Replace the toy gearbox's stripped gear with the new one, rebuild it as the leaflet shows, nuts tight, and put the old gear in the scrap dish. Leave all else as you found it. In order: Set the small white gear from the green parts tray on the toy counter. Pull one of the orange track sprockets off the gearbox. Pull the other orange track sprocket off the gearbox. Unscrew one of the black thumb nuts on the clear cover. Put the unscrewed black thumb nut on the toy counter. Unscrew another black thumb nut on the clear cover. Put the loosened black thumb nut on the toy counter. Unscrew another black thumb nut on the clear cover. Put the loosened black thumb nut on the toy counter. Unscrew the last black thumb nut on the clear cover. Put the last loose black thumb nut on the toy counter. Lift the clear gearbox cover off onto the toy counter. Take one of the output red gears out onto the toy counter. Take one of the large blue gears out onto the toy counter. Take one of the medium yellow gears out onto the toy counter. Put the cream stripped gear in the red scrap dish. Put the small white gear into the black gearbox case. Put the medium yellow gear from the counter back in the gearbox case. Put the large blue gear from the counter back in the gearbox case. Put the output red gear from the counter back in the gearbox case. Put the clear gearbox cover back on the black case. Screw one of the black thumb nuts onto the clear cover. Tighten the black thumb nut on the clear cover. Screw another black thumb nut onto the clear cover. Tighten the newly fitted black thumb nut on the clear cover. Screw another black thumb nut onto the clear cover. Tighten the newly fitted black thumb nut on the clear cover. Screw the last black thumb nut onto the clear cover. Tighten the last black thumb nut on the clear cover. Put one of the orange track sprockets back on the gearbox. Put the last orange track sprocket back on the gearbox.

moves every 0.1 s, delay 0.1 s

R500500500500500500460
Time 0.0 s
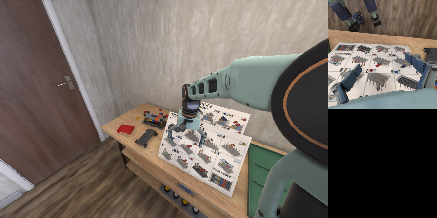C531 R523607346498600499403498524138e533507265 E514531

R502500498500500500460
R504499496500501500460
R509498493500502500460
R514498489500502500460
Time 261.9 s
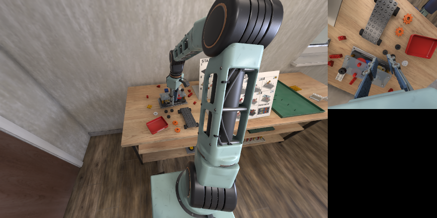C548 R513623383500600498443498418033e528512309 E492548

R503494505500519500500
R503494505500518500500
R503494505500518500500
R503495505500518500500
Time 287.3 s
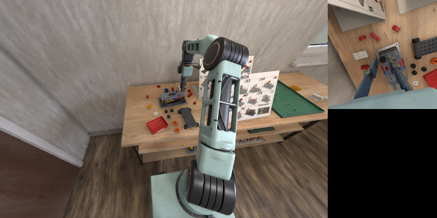C548 R533623417502600499507499400033e540534333 E492548

R501500500500547500500
R500500500500547500500
R500500500500547500500
R500500500500548500500
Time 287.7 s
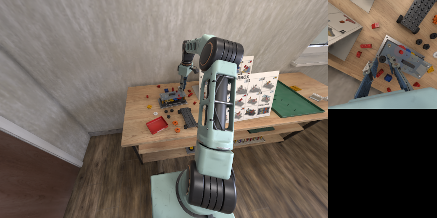C548 R533623417500600497439498421033e537534333 E492548

R500500500500547500500
R500500500500547500500
R500500500500547500500
R500500499500547500500
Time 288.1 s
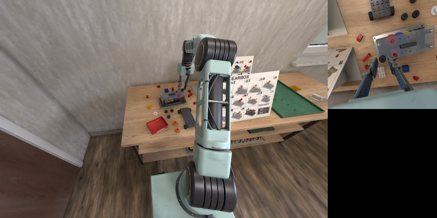C548 R532623417498600498402498482033e532533333 E492548

R500500499500547500500
R500500500500547500500
R500500500500548500500
R500500500500547500500
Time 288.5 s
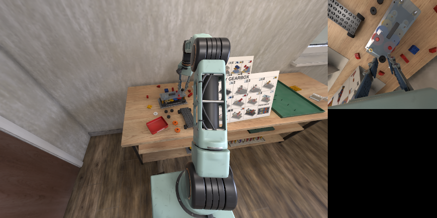C548 R531623417497600500415498552033e528533333 E492548

R500500501500547500500
R500500501500547500500
R500501500500547500500
R500500499500547500500
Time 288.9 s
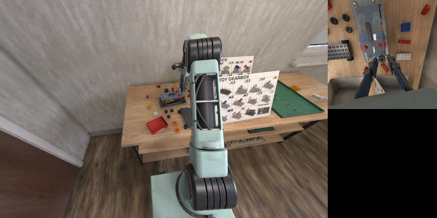C548 R531623418498600502471498596033e523533333 E492548

R500500499500548500500
R500500500500547500500
R500500500500548500500
R500500500500547500500
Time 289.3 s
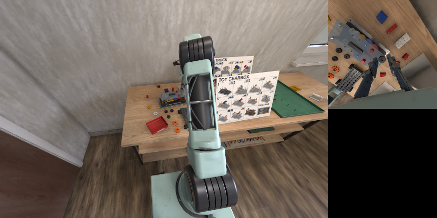C548 R532623419499600503542498590033e519533333 E492548

R500500500500547500500
R500500500500546500500
R500500500500545500500
R500500500500539500500
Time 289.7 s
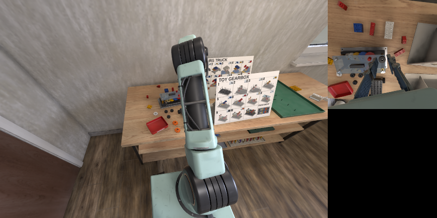C548 R532623419501600503591498540033e514535334 E492548

R500500500500532500500
R500500500500522500500
R500500500500514500500
hold
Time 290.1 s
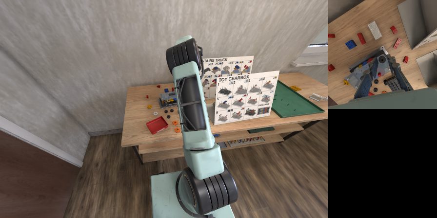C548 R533623419502600502600498492033e511536334 E492548

hold
R500500500499500500500
hold
R500501500500500500500
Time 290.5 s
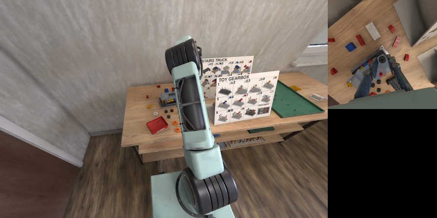C548 R533623419502600501599498486033e511536334 E492548

R500500500
R500499500500500500477
hold
R500500500
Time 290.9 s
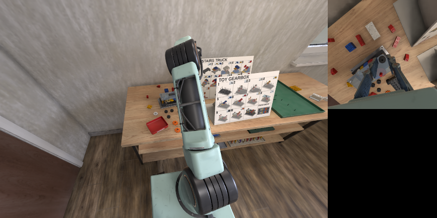C548 R533623419502600501599498486032e511536334 E492548

hold
hold
hold
hold
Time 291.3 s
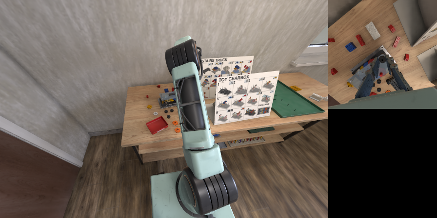C548 R533623419502600501599498486023e511536334 E492548

hold
R500500500500495500500
R500501500500489500500
R500501500500481500500
R500501500500473500500
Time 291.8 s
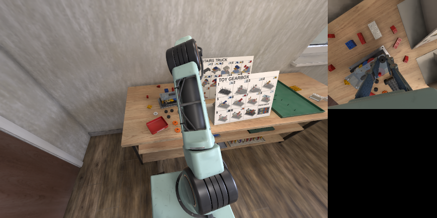C548 R533623419502600501600498498023e511536334 E492548

R501501500500464500500
R501501500500457500500
R501501500500454500500
R501501500500453500500
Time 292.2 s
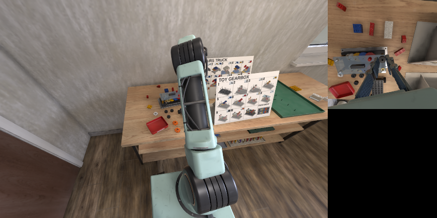C548 R532623419501600502584498553023e515535334 E492548

R501501500500453500500
R501501500500453500500
R501501501500453500500
R501501501500453500500
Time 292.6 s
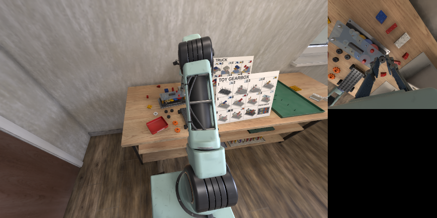C548 R531623419499600502528498596023e519534334 E492548

R501501501500453500500
R501501501500453500500
R501501501500453501500
R501501501500452500500
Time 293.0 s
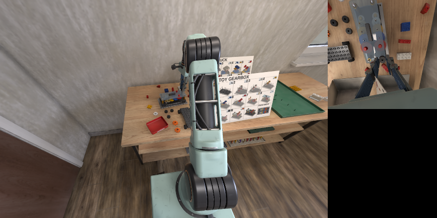C548 R531623418498600501457498590023e523533333 E492548

R501501501500452500500
R501501501500453500500
R501501501500452500500
R500501501500453500500
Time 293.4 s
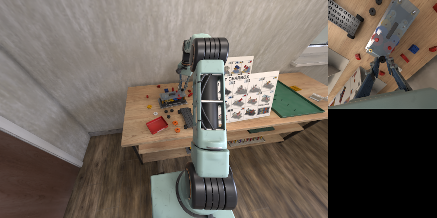C548 R531623417498600499408498538023e528533333 E492548

R500501501500453500500e514502501
R500501501500452500500
R500501501500453500500
R500501501500453500500
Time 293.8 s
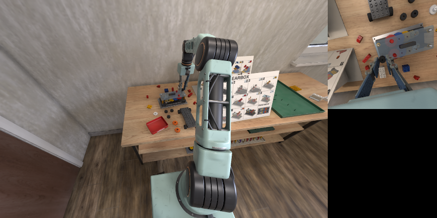C548 R532623417499600498406498467023e533533333 E492548

R500501501500453500500
R500500501500452500500
R500500501500452500500
R500500501500453500500
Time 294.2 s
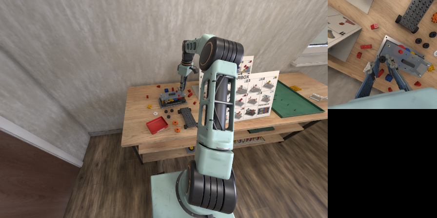C548 R533623417501600497452498412023e537534333 E492548

R500500501500453500500
R500500501500453500500
R500500501500453501500
R500500501500452501500
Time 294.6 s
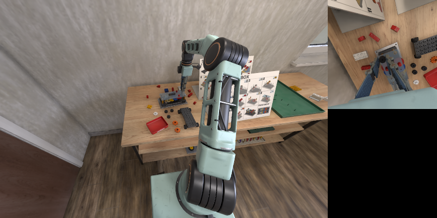C548 R533623417503600498522498403023e541535333 E492548

R500500501500452500500
R500500501500452500500
R500500500500453500500
R500500500500456500500
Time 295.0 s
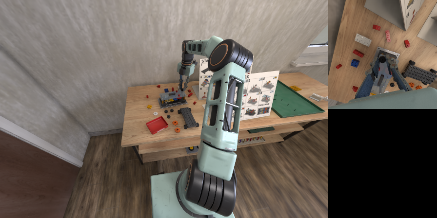C548 R533623418503600500582498442023e545536333 E492548

R500500500500462500500
R500501500500468500500
R500501500500478500500
R500501500500486500500
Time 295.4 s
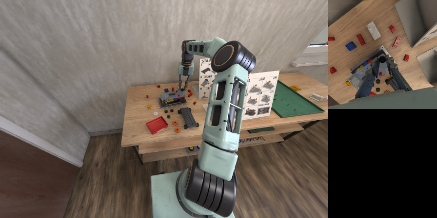C548 R533623419502600502600498493023e549537333 E492548

R500501500500493500500
hold
hold
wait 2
R500501500500500500514
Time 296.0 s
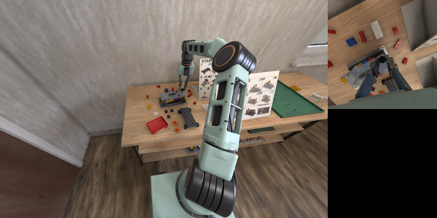C548 R533623419502600502600498502023e549538333 E492548

R500501500500500500509
hold
hold
hold
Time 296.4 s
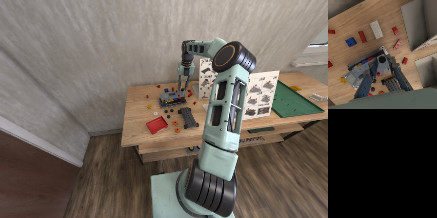C548 R533623419502600502600498502032e549538333 E492548

hold
R500499500500505500500
R500500500500511500500
R500500500500519500500
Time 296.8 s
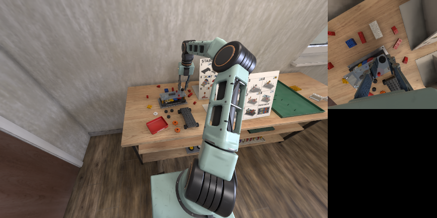C548 R533623419502600502600498496033e549538333 E492548

R500500500500527500500
R500499500500535500500
R501499500500542500500
R501500500500546500500
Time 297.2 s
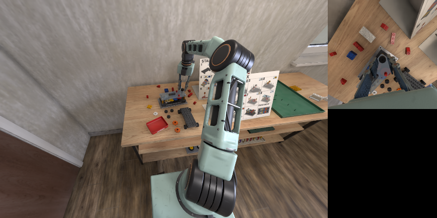C548 R533623418503600500588498452033e547537333 E492548

R500501500500547500500
R499500501500548500500
R499499500500548500500
R500500500500547500500e494498500
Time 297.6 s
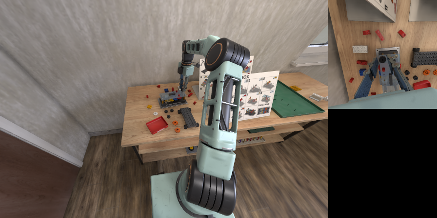C548 R533623418502600499534498406033e542535333 E492548

R500501500500547500500
R501501500500548500500
R500500500500548500500
R500500500500547500500
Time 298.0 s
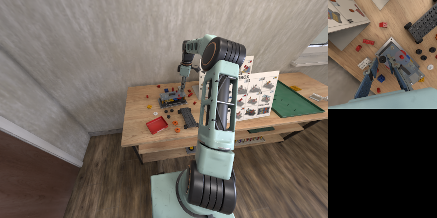C548 R533623417501600498463498407033e539534333 E492548

R500500500500547500500
R500499500500547500500
R500500500500548500500
R500500500500547500500
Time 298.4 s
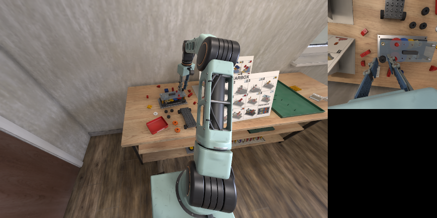C548 R532623417499600498410498456033e534533333 E492548

R500500500500547500500
R499500500500548500500
R500500500500548500500
R500500500500547500500
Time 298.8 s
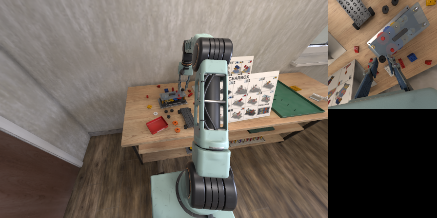C548 R531623417498600499404498527033e530533333 E492548

R500500500500546500500
R500500500500547500500
R500500500500547500500
R500501500500547500500
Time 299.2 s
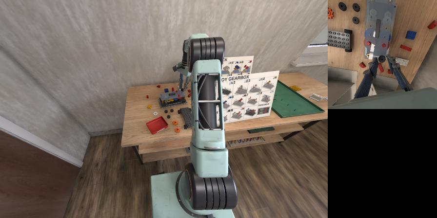C548 R531623418498600501446498584033e525533333 E492548

R500501500500547500500
R500500500500548500500
R500500500500547500500
R501500500500548500500
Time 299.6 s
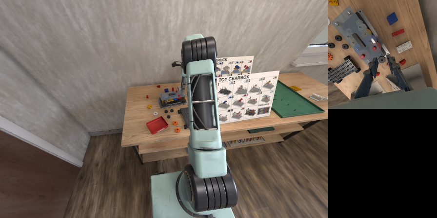C548 R531623419499600502516498599033e521533333 E492548

R500500500500548500500
R500500500500547500500
R500500500500547500500
R500500500500547500500
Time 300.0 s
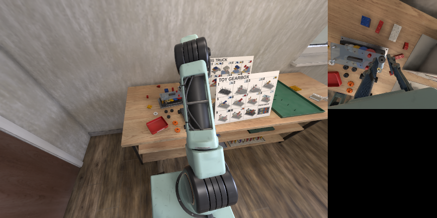C548 R532623419500600502578498563033e517534334 E492548

R500501500500544500500
R500501500500539500500
R500500500500531500500
R500500500500522500500
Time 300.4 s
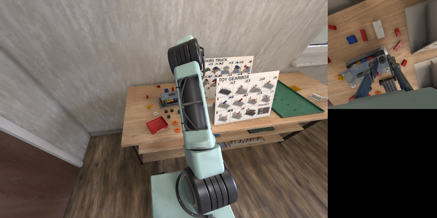C548 R533623419501600502600498505033e513536334 E492548

R500500500500514500500
hold
hold
R499501500500500500500
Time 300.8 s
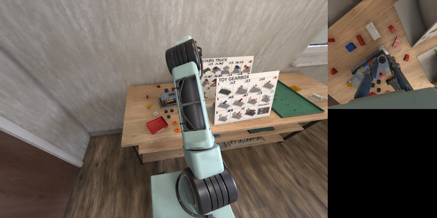C548 R533623419502600502599498487033e511536334 E492548

hold
R500500500500500500477
hold
hold
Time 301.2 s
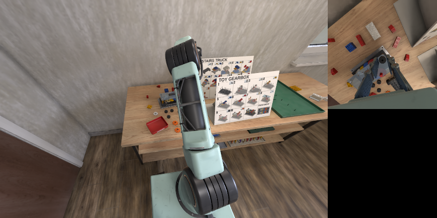C548 R533623419502600502599499486024e511536334 E492548

hold
hold
hold
R500500500500495500500
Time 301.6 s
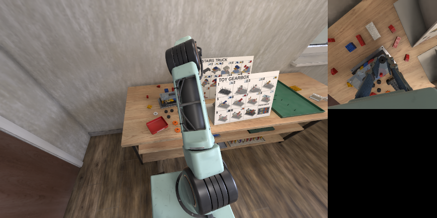C548 R533623419502600502599499487023e511536334 E492548

R500500500500489500500
R500500500500481500500
R500500500500473500500
R500500500500464500500
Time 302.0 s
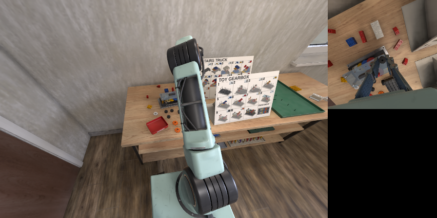C548 R533623419501600502600499509023e512536334 E492548

R501500500500457500500
R501499500500454500500
R501499500500454500500
R501499500500453500500
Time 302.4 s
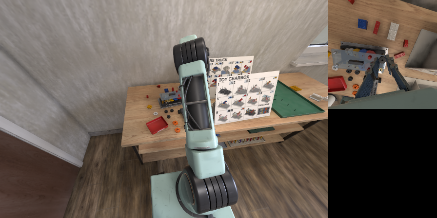C548 R532623419500600502573499568023e516535334 E492548

R501499501501453500500
R501499501501452500500
R501499501501452500500
R501499501501453500500
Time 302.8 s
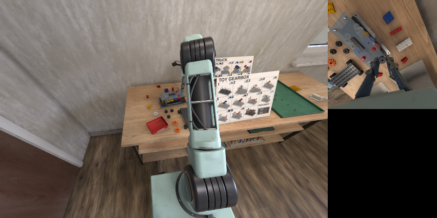C548 R531623418498600501509499600023e520534334 E492548

R501499501501453500500
R502499501501452500500
R502499502501453500500
R502499502501453500500
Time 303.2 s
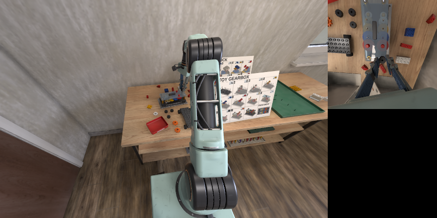C548 R531623418498600500441499580023e524533333 E492548

R502499502501453500500
R501499502501452500500
R501499502501453500500
R501499502500452501500e515502500
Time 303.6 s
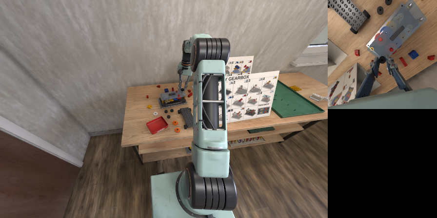C548 R531623417498600498402499521023e528533333 E492548

R501499502500452501500
R501499502501453501500
R501499502501453501500
R500499502501453501500
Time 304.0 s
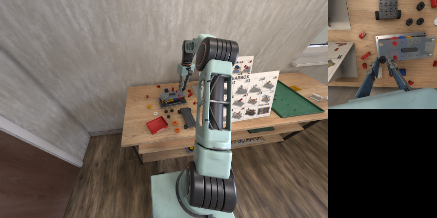C548 R532623416500600497413498450023e534533333 E492548

R500499502501453500500
R500499502500452500500
R500499502500452501500
R500499502500453501500
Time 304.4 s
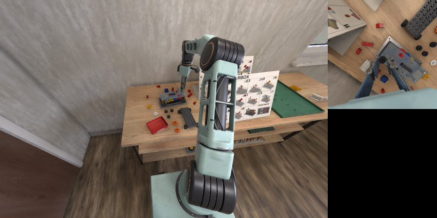C548 R533623417502600497469498405023e538534333 E492548

R499499501500453500500
R500499501500453500500
R500499501500453501500
R500499501500452501500
